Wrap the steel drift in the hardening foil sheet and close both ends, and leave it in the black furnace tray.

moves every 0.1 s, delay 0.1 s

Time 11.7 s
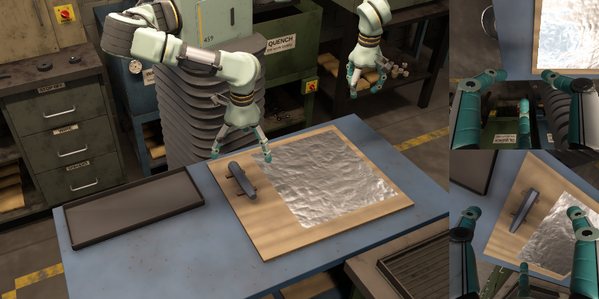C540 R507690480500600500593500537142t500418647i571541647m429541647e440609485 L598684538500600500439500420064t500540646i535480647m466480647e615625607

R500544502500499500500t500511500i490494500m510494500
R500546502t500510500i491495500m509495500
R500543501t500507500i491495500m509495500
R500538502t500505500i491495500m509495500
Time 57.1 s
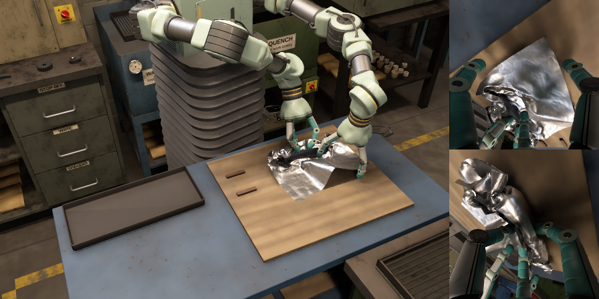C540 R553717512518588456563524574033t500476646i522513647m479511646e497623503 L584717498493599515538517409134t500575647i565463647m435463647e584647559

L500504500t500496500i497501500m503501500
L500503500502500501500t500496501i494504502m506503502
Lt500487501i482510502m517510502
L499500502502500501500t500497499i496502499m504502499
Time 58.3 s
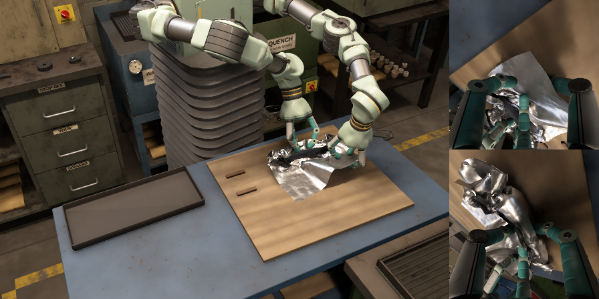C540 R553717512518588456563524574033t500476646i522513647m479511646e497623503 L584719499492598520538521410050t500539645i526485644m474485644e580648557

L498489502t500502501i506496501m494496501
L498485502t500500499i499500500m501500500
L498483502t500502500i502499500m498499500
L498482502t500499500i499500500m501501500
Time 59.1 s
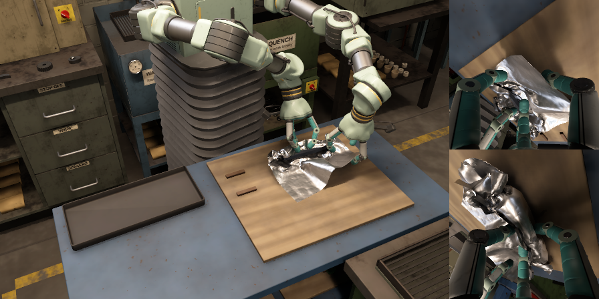C540 R553717512518588456563524574033t500476646i522513647m479511646e497623503 L584712499492598520538522410063t500540646i534481646m466481646e582644557

L497486505498500499500t500498500i498501500m502501500
L496487505498500499500t500493499i492505498m509505498
L497490504t500504501i506496502m494496502
L498493503
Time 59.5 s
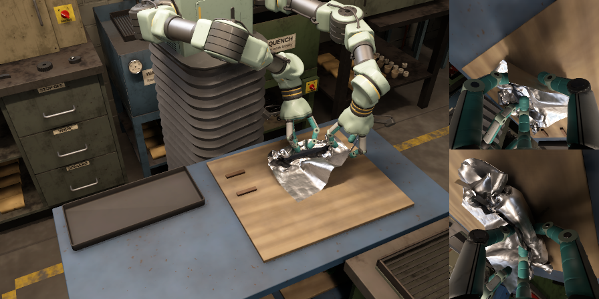C540 R553717512518588456563524574033t500476646i522513647m479511646e497623503 L583708500493598518538519409045t500533645i525485645m475485645e585641560

hold
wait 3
Li499501500m501501500
L499500499499498499500t500496500i496503500m504503500
L500501496498496498500t500491500
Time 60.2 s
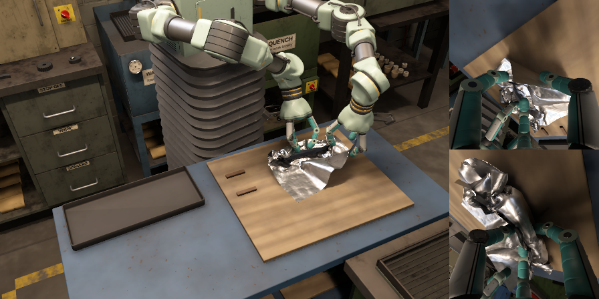C540 R553717512518588456563524574033t500476646i522513647m479511646e497623503 L583707500493598517538519409057t500537646i531482647m468482647e586640561

L501502495498494498500t500496500i496503500m504502500
L501502495497493498500t500493500i493504500m507504500
L501501495497492498500i491505500m509505500
L500501495497492497500t500492500m507504500
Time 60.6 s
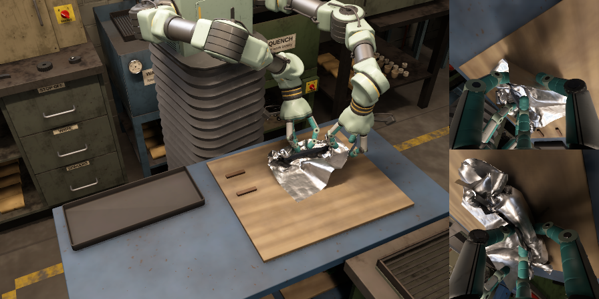C540 R553717512518588456563524574033t500476646i522513647m479511646e497623503 L584708499493599515543517411044t500530646i526485647m473485647e586641560

L500500496498493498500i499500500
L500499497498494498500t500494498i492504497m508504497
L500499497498495498500t500498500i497502500m503502500
L500499498498496498500t500497501i497502501m503502501
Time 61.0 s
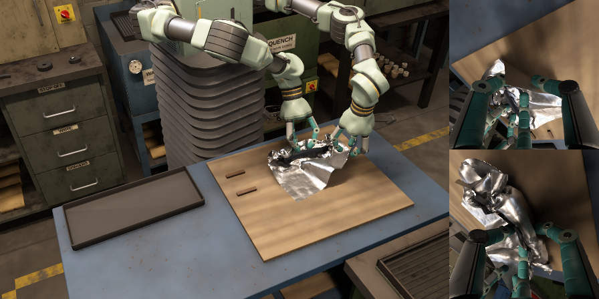C540 R553717512518588456563524574033t500476646i522513647m479511646e497623503 L584709497495599512550513414027t500522646i519489646m481489646e586641560

L499499498498496498500i498501501m502501501
L499499499498496499500t500496500i496502500m504502500
Lt500495500i495503500m505503500
Lt500495500i496503500
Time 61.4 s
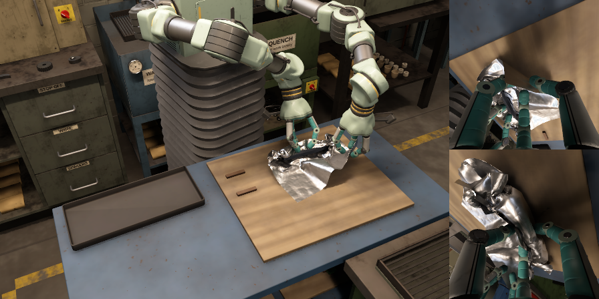C540 R553717512518588456563524574033t500476646i522513647m479511646e497623503 L585709496496599510554511416019t500518647i515491647m485492647e586642560

Lt500495500i496503500m504503500
Lt500495500i495503500m505503500
Lt500495500i495502500m505503500
Lt500495500i495503500m505503500
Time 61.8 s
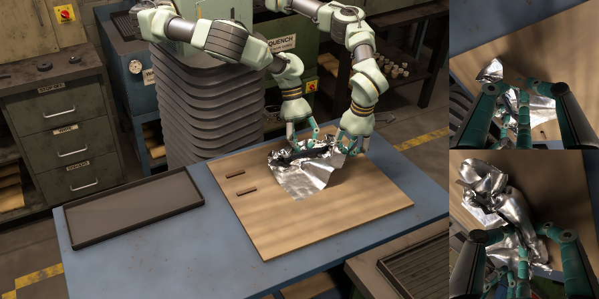C540 R553717512518588456563524574033t500476646i522513647m479511646e497623503 L585709496496599509555510417007t500512647i510495647m490495647e586642561

Lt500495500i495503500m505503500
Lt500494499i494503499m506503499
Li493504499m507504499
Lt500488494i487508492m514508492
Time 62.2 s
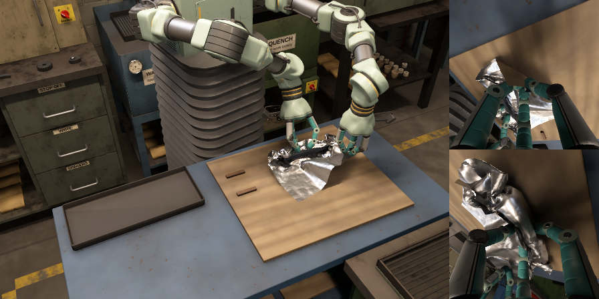C540 R553717512518588456563524574033t500476646i522513647m479511646e497623503 L585709496496599509555510417001t500509648i507496648m493496649e586642561

L499498502t500478487i475516480m526516480
R499499500503500501500e494509493 L501497504499501499500t500469479i466521467m535521467
R500500499507500503500e488516487 L503495507498503499500m534521467
R500500498510500504500 L505493509497504499500
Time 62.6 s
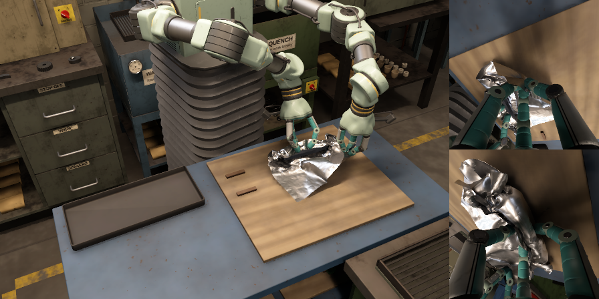C540 R553717512518588457563523574033t500476646i522513647m479511646e497624503 L585709496496599509555510417000t500508648i504496648m496496648e587642561

R500501498512500505500 L506493511497505499500
R500501498513500505500 L505493511497505499500
R500502497513500505500m502501500 L505492512497505499500
R500502497513500505500 L505490512497505499500
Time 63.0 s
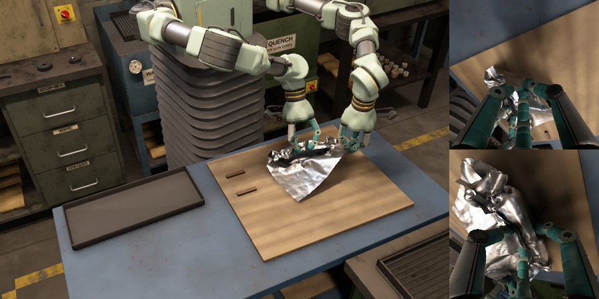C540 R553718511514593466562518576033t500476646i523513647m478510646e493627499 L587707498497600506551507414000t500508648i504495648m496495648e591641565

R500502497513499505500 L504490512498505499500
R500502497513500506500 L504489511498504499500
R500503498514500506500 L503490511498504499500
R500503498514500506500 L502490511498504500500
